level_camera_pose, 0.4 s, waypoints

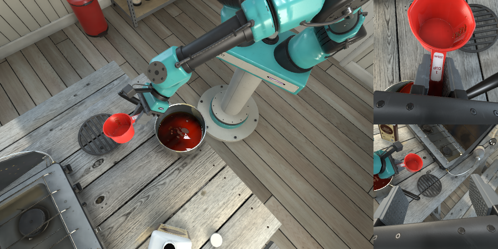R -208 288 468, -19 42 -89, -89 -45 -2, 94. L -127 560 241, -59 66 -47, -43 24 87, 19. Camera 755, 4 93 36, 100 -4 0
R448572367481542411411455498094 L468640310441566453457524587019

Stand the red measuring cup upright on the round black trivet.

L443650312430566473465501594000
